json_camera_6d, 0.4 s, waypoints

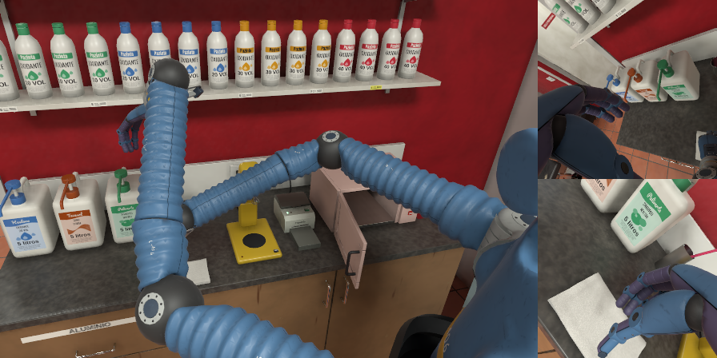R -310 262 1243, -2 88 47, -50 -42 76, 46, tips 15 11 144, 23 72 142, 6 72 142, -10 73 137. L -302 -69 998, -3 87 50, 87 27 -42, 116, tips 15 27 139, 23 -111 142, 6 -111 142, -10 -112 137. Camera 1821, 3 -87 -50
{"right": {"position": [-0.310, 0.262, 1.243], "rotation": [-0.865, 0.225, -0.449, -0.502, -0.416, 0.758], "gripper": 0.046, "thumb": [0.015, 0.011, 0.144], "index": [0.023, 0.072, 0.142], "middle": [0.006, 0.072, 0.142], "ring": [-0.010, 0.073, 0.137]}, "left": {"position": [-0.302, -0.069, 0.998], "rotation": [0.493, -0.423, 0.760, 0.870, 0.265, -0.416], "gripper": 0.116, "thumb": [0.015, 0.027, 0.139], "index": [0.023, -0.111, 0.142], "middle": [0.006, -0.111, 0.142], "ring": [-0.010, -0.112, 0.137]}}

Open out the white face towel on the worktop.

{"right": {"position": [-0.294, 0.260, 1.236], "rotation": [-0.958, 0.125, -0.259, -0.287, -0.454, 0.843], "gripper": 0.046, "thumb": [0.015, 0.010, 0.144], "index": [0.023, 0.072, 0.142], "middle": [0.006, 0.072, 0.142], "ring": [-0.011, 0.073, 0.137]}, "left": {"position": [-0.303, -0.069, 0.998], "rotation": [0.493, -0.423, 0.760, 0.870, 0.265, -0.416], "gripper": 0.116, "thumb": [0.015, 0.027, 0.139], "index": [0.023, -0.111, 0.142], "middle": [0.006, -0.111, 0.142], "ring": [-0.010, -0.112, 0.137]}}
